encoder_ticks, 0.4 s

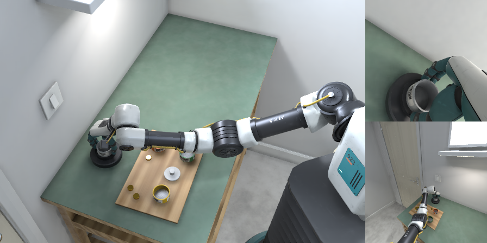R joints 56 17 51 -10 -74 34, 657 -465 47, 0 0 -100, 71 -70 0, 55, tips 15 10 125, 24 80 126, 6 80 126, -10 42 56, -22 42 51. Torso joints 329. Base. Camera 661 352 1103, -21 -61 -76, -95 32 1
2682,2246,2631,1939,1206,2432,55,15,10,125,24,80,126,6,80,126,-10,42,56,-22,42,51,329,0,0,2048

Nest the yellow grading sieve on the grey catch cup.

2682,2245,2636,1939,1203,2432,76,15,1,125,24,92,126,6,92,125,-10,42,62,-21,39,56,329,0,0,2048
